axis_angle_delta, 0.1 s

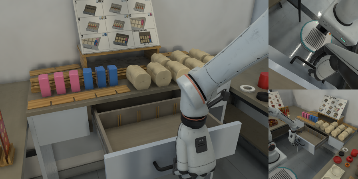R 435 5 51, 58 0 -82, -82 0 -58, 24, tips 21 43 177, 33 89 178, 9 89 178, -14 57 94, -30 55 85. Base. Camera -25 335 583, 85 -29 -44, -34 -94 -1

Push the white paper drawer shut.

position: 0.2 0.0 -0.2; gripper: 2.4; thumb: 0.0 0.0 0.0; index: 0.0 0.0 0.0; middle: 0.0 0.0 0.0; little: 0.0 0.0 -0.1
base: 0.0 0.0 0.0
